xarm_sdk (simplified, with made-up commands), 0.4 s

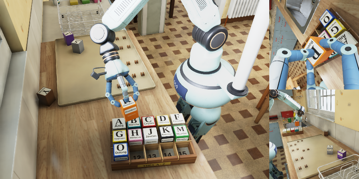R 450 246 199, -14 73 -66, -3 -67 -74, 30, tips 0 -8 137, 30 4 144, -30 5 144. Base. Camera 577 780 764, -21 -70 -68, -96 28 0
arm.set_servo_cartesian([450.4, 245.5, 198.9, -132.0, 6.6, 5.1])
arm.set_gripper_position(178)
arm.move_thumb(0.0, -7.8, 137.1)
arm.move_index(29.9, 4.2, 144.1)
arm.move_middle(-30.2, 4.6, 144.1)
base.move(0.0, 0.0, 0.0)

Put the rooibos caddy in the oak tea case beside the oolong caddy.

arm.set_servo_cartesian([451.0, 351.5, 178.5, -131.2, 6.8, -9.8])
arm.set_gripper_position(89)
arm.move_thumb(0.0, -7.4, 137.1)
arm.move_index(-8.1, 0.2, 125.1)
arm.move_middle(7.8, -0.4, 126.1)
base.move(-0.1, -0.2, 0.0)
